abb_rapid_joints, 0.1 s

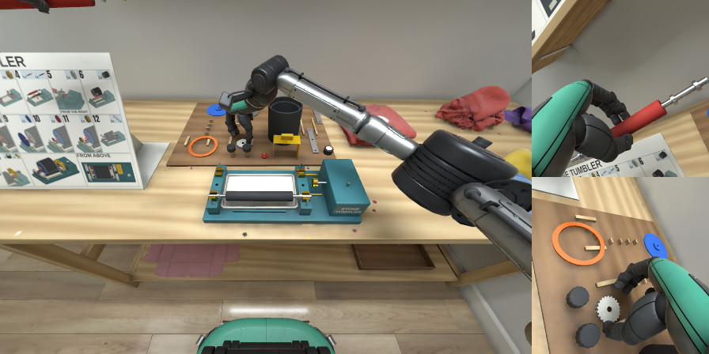R joints 91 12 -70 70 65 -64 10, 648 75 43, 0 0 -100, 71 71 0, 48, tips 15 15 125, 24 78 126, 6 78 125, -10 40 66, -22 39 60. L joints 140 76 -89 115 62 -74 49, 574 333 354, 49 9 -86, -85 -15 -50, 17, tips 15 -30 124, 24 -62 126, 7 -63 125, -10 -43 56, -22 -42 51. Torso joints 143. Base. Head 0 34. Camera 201 0 374, 65 0 -76, 0 -100 0
T_ROB_R: MoveAbsJ [91.0,11.8,-69.7,70.0,64.6,-64.4,9.6], vmax, fine, tool0;
T_ROB_R: g_MoveTo 47.8;
T_ROB_R: Set_thumb [15.3,15.3,124.7];
T_ROB_R: Set_index [23.7,77.8,125.7];
T_ROB_R: Set_middle [6.4,78.4,125.5];
T_ROB_R: Set_ring [-9.8,40.1,66.1];
T_ROB_R: Set_little [-21.7,38.9,59.9];
T_ROB_L: MoveAbsJ [140.4,75.7,-88.7,114.8,62.2,-73.8,49.4], vmax, fine, tool0;
T_ROB_L: g_MoveTo 17.4;
T_ROB_L: Set_thumb [14.6,-30.0,124.0];
T_ROB_L: Set_index [23.6,-62.0,125.6];
T_ROB_L: Set_middle [6.7,-62.7,124.7];
T_ROB_L: Set_ring [-10.5,-43.4,55.6];
T_ROB_L: Set_little [-22.0,-41.8,50.9];
Set_torso [142.9];
Set_base [0.0,0.0,0.0];
Set_head [0.1,34.4];

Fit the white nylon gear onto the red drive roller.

T_ROB_R: MoveAbsJ [89.5,11.8,-70.3,69.8,63.8,-63.1,9.2], vmax, fine, tool0;
T_ROB_R: g_MoveTo 47.9;
T_ROB_R: Set_thumb [15.4,15.1,124.7];
T_ROB_R: Set_index [23.8,78.0,125.7];
T_ROB_R: Set_middle [6.4,78.1,125.7];
T_ROB_R: Set_ring [-9.7,40.4,65.7];
T_ROB_R: Set_little [-21.5,38.9,60.1];
T_ROB_L: MoveAbsJ [140.4,75.7,-88.7,114.8,62.2,-73.9,49.4], vmax, fine, tool0;
T_ROB_L: g_MoveTo 2.9;
T_ROB_L: Set_thumb [15.3,-41.0,121.0];
T_ROB_L: Set_index [22.6,-55.5,123.7];
T_ROB_L: Set_middle [6.3,-58.9,123.1];
T_ROB_L: Set_ring [-10.3,-42.9,55.8];
T_ROB_L: Set_little [-21.3,-40.9,51.7];
